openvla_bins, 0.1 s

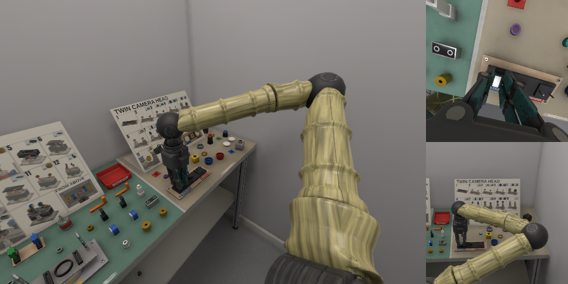R -129 148 625, 1 86 52, 61 -41 67, 21. Base. Head -41 31. Camera 492, 0 -86 -51

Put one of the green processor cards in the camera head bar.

129 119 123 128 128 128 63 128 128 128 128 128
